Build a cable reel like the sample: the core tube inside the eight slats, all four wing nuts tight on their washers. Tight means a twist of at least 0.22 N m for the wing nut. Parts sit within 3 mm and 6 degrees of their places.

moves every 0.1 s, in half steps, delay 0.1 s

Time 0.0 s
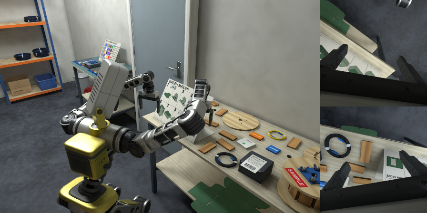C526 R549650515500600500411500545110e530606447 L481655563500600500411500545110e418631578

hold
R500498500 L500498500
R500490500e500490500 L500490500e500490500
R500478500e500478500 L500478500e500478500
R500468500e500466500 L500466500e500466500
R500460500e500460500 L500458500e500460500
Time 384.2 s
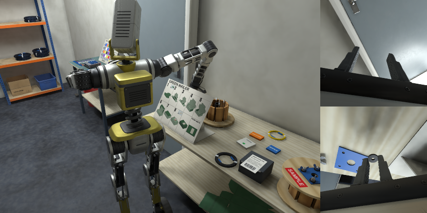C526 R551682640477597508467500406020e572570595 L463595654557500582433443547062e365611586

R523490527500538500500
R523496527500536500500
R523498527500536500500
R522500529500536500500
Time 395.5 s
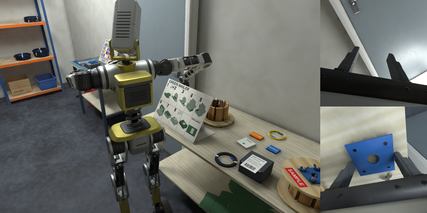C526 R549692661512599508447500585088e569591609 L463595654557500582433443547062e365611587

hold
R506492502
R512482503
R521472504
R531468503499498502500
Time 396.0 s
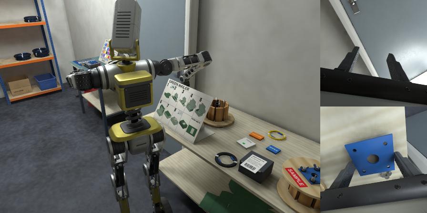C526 R550691662512599508447500585088e568587610 L463595654557500582433443547062e365611587

R546468503
R560470503500498500500
R569480504501496498500
R573490504501494498500
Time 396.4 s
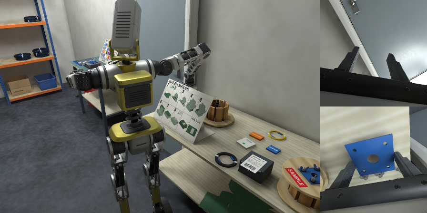C526 R559684662511599507446500584088e566576612 L463595654557500582433443547062e365611587

R574498503498494499500
R575500501498494499500
R577500499500494500500
R578498498500494500500
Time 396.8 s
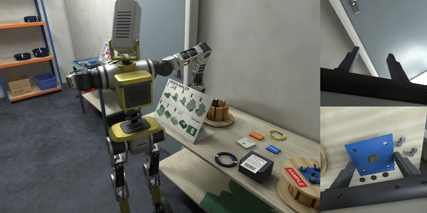C526 R575683663511599507442500582088e567576610 L463595654557500582433443547062e365611587

R576500497500494500500
R574502493
R572504485501496498500
R572504477
